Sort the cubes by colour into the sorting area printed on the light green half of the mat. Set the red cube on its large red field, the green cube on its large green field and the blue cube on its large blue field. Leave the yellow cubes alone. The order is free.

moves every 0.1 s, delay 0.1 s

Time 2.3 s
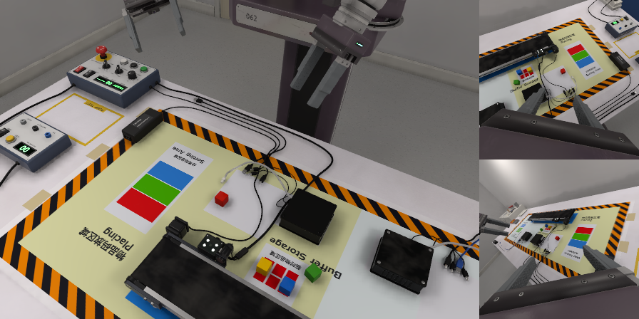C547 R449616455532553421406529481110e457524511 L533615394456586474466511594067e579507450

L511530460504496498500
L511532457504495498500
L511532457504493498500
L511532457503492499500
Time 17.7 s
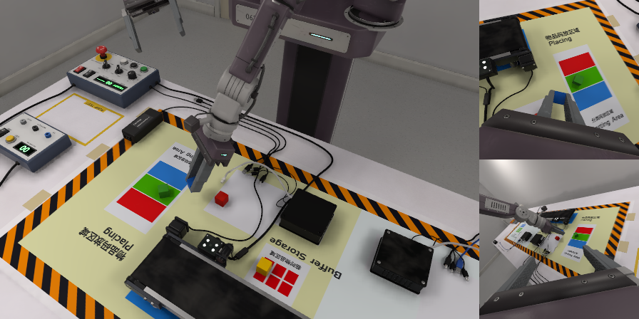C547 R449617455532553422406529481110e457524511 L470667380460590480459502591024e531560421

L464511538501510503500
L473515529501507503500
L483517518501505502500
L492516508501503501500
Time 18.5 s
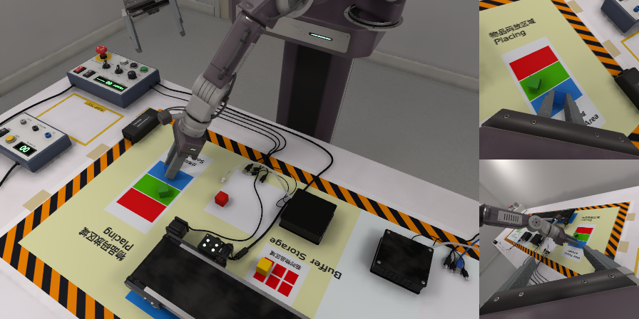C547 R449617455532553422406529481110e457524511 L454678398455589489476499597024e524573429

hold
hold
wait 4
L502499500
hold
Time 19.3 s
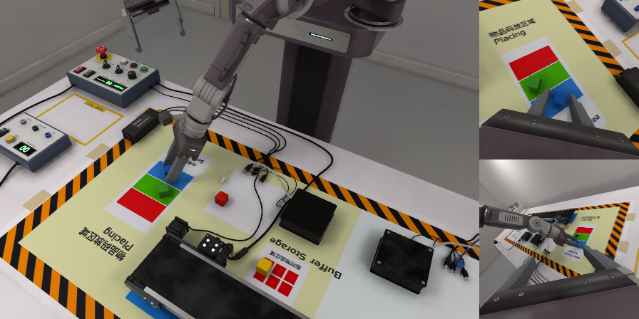C547 R449617455532553422406529481110e457524511 L454679398454588488476500597046e524573429

L502499500
hold
hold
R506503494502499500479 L504491500500499500500
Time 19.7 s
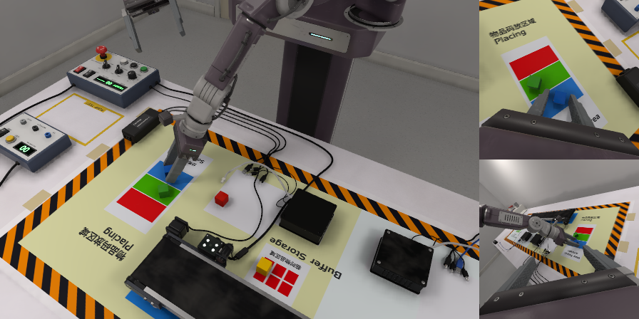C547 R449617455532553422406529481110e457524511 L454679398454588488476500597046e524573429

R512508487504498499460 L507483499500498499500
R520515476508498498460 L513472495500495499500
R527520467512498498460 L519464489500492500540
R530523462515500498476 L524462481500489500540
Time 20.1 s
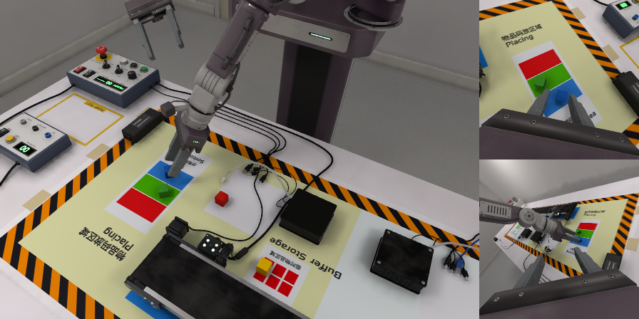C547 R455622447536559427408533482056e457524505 L457670396456588486470500596046e525566429

R530524462516502499500 L529466474501487500540
R529524463517505501500 L532472467501486501525
R527524464517507503500 L533478462500486501500
R525522466516510504500 L534484459500485501500
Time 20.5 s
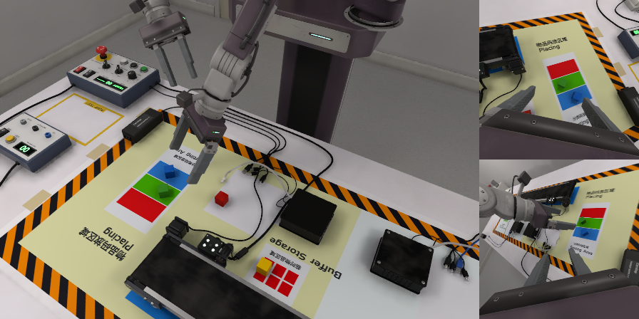C547 R467633430534574442408538494046e464524488 L468657384458588478453499588110e531551426

R522521468515512506500 L534488457501485501500
R520520469513513508500 L534491456501487500500
R519519469511514509500 L533493455500488500500
R519519468509515510500 L532496456499491500500
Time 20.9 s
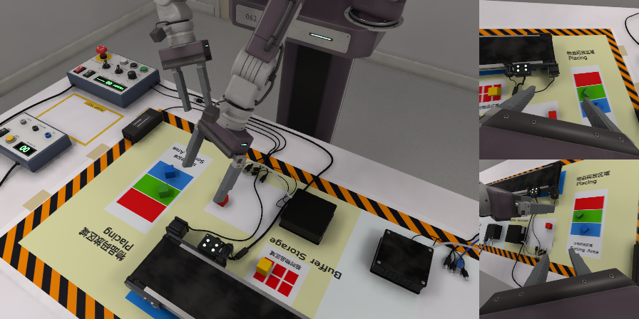C547 R476642416519588455406529516046e477525473 L481652365462588472437497577110e539548419

R519520467506515510500 L532498456499494499500
R519520464504515511500 L532499456499496498500
R520522463503515511500 L530500456
R521523461500514511500 L526501460499499499500
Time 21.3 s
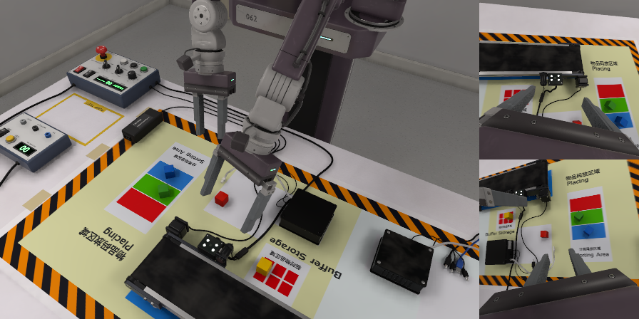C547 R484652402496593462409512539046e491532460 L494652346465588468430498572110e546552411

R520523459498513510500 L523502465
R518524460496510509500 L517501475
R514525465495508507500 L511500485
R508519475496505505500 L505499494
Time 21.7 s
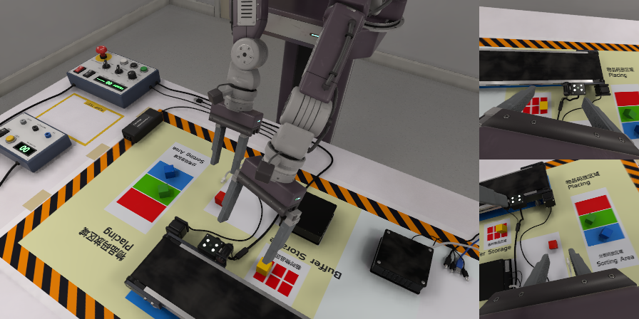C547 R492663386478590463415501553046e505547449 L503653332466588468430499572110e552560404

R502512485
R499505493498501501500
R499501498
hold
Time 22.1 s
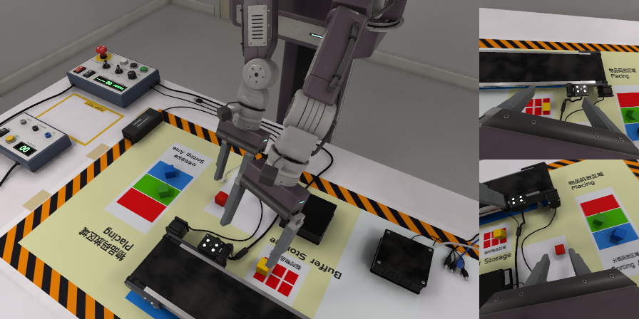C547 R493668380473589462418499557046e509557445 L504653331466588468430499572110e553562403

L500499501
hold
hold
hold
R499499502 L499498502
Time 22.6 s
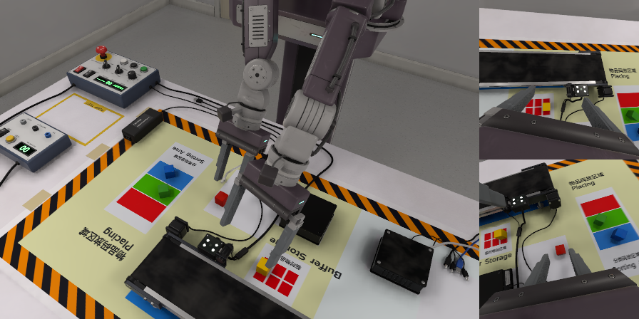C547 R493668380473588462418500557046e509557445 L504653331466588467430499572110e553562403

L498498502
R499498502 L498499502
hold
hold
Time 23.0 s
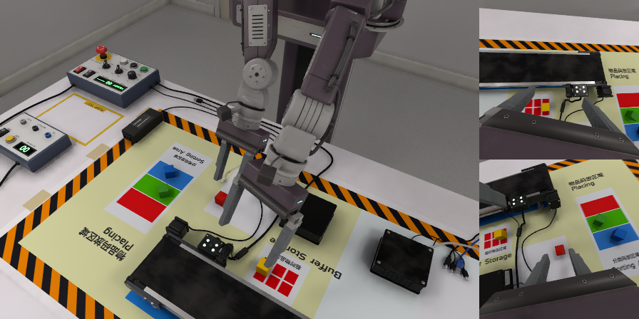C547 R493668380473588461418500557046e509557445 L503653331466588467430499572110e552562404

R500501501
R497508499
R494516497
R493521494
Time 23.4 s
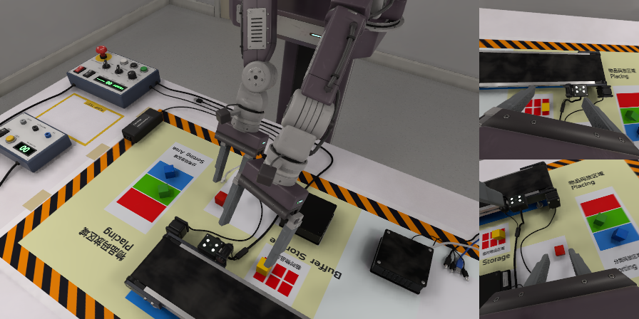C547 R492670379473588462418500557046e509558445 L503653331466588467430499572110e552562404

R493521493
R494515494499499500500
R496508496
R499503498
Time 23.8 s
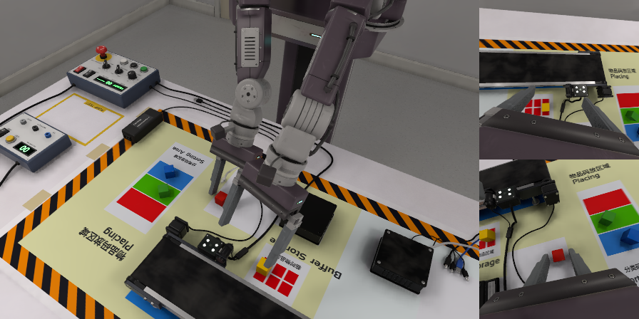C547 R489678376474588461417500556046e507568443 L503653331466588467430499572110e552562404

hold
R500499501
R499499501500500500460
R499499501500500500460
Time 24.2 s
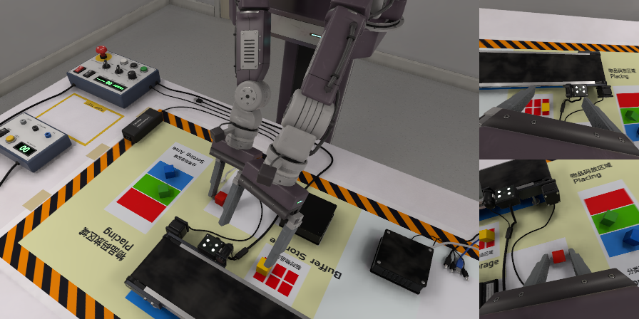C547 R489679376474588461417500556046e507569443 L503653331466588467430499572110e552562404

R500499502499500500460
R500499502499500500490
R500498502500500500490
R500491502500500500490
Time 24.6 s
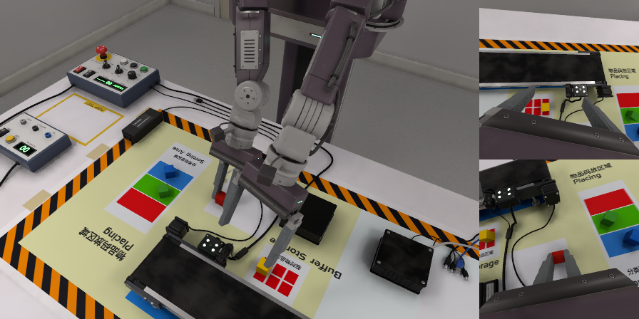C547 R489679376473588461417500556024e507569443 L503653331466588467430499572110e552562404

R500483501
R500480502
R500481502
R500487502
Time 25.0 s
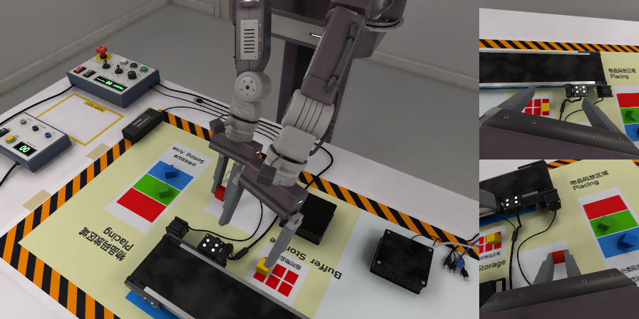C547 R489673376474588460417500556024e507564444 L503653331466588467430499572110e552562404

hold
hold
hold
R496496501500501500500
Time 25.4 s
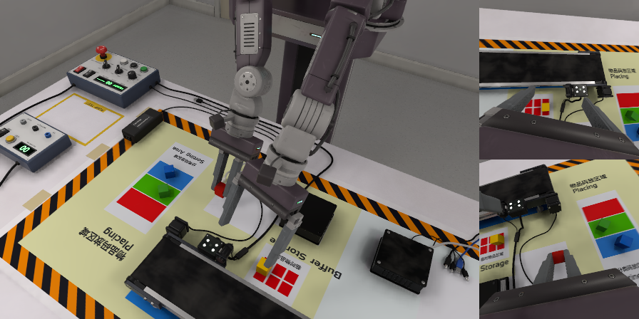C547 R489671376473588461417500556024e507561444 L503653331466588467430499572110e552562404

R489493501
R473491500500502500500
R457491499500504500500
R448493498500506500500 L499499502
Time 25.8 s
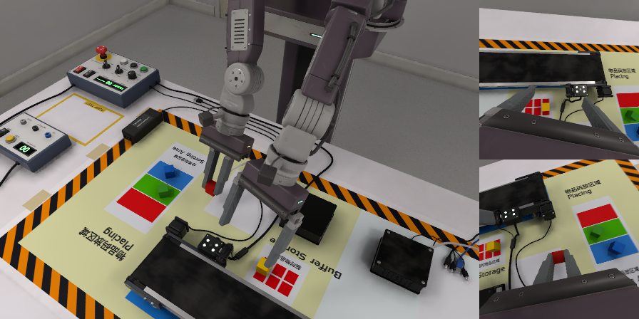C547 R481668376473588462419500558024e503560444 L503653331466588467430499572110e552562404

R445496498500507500500
R445499498499507500500
R445502498499507501500
R447506498500507501500
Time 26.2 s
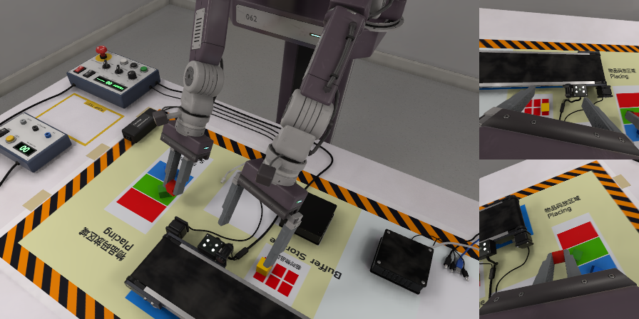C547 R458667374470588464425501566024e491563445 L503653331466588467430499572110e552562404

R452512498500506501500
R466517499499505501500
R480520500499503501500
R492518500
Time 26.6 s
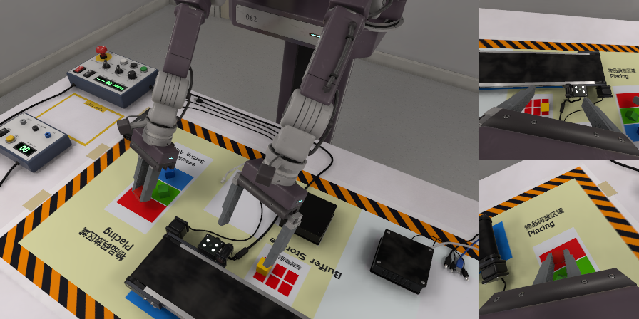C547 R441673374467588467430500572024e482576446 L503653331466588467430499572110e552562404

R498515501
R501509501
R501504501500500500522
hold
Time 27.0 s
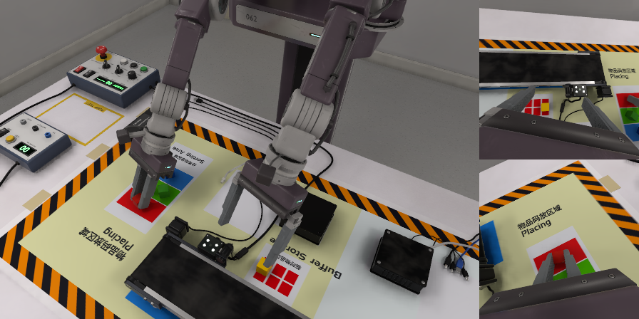C547 R439679374466588467431500572024e481585447 L503653331466588467430499572110e552562404

hold
hold
hold
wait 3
R502499502
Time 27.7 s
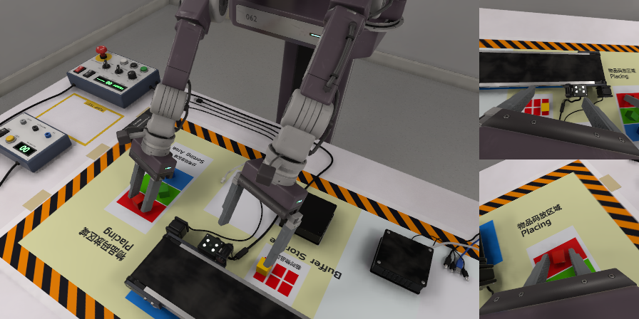C547 R439679374466588468431500572046e481586447 L503653331466588467430499572110e552562404

hold
hold
hold
R502490503
R504480506
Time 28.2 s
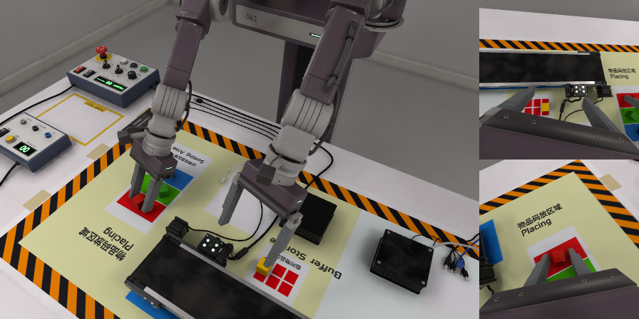C547 R440679374466588468431500572046e481585447 L503653331466588467430499572110e552562404

R506465511499501501500
R508455516499501501540
R510453521500500500540
R509459523501500500540
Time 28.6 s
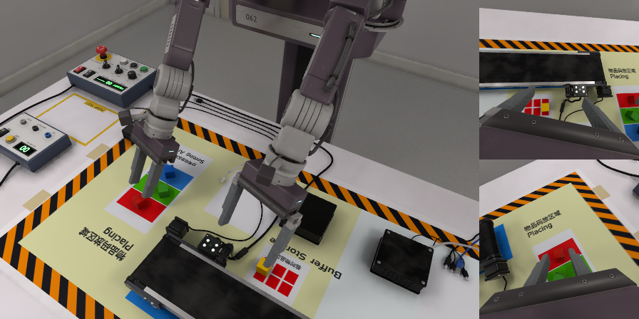C547 R442666377465587466431500572046e482566447 L503653331466588468430499572110e552562404

R507471520501500499540
R504482514501500499524
R502492508
hold
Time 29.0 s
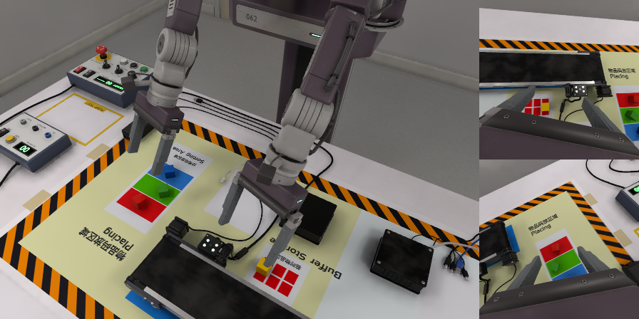C547 R445653384466588466431500572095e483550451 L503653331466588467430499572110e552562404

hold
hold
hold
hold
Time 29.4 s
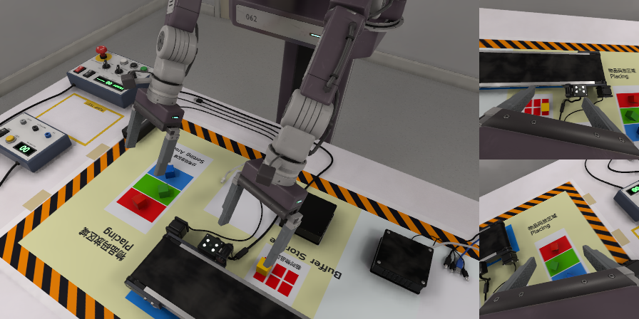C547 R445653385466588467431500572110e484549452 L503653331466588467430499572110e552562404

hold
hold
hold
hold
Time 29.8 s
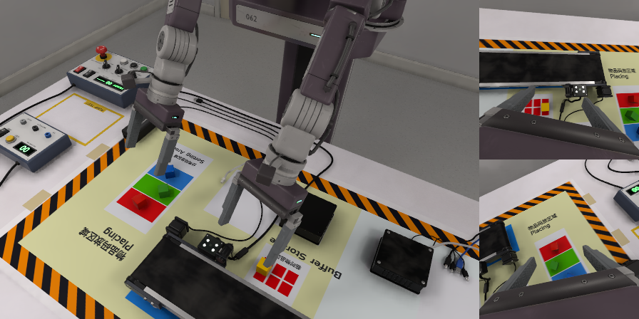C547 R445653385466588467431500572110e484549452 L503653331466588467430499572110e552562404

hold
hold
hold
hold
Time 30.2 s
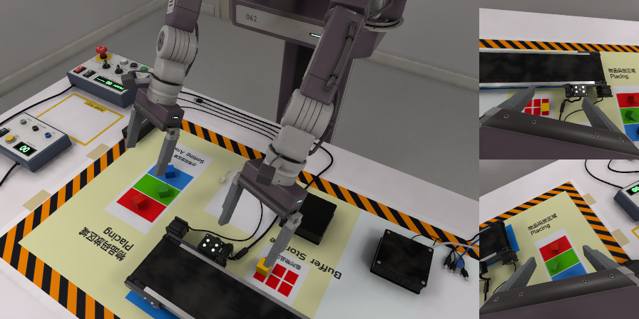C547 R445653385466588467431500572110e484549452 L503653331466588467430499572110e552562404

done
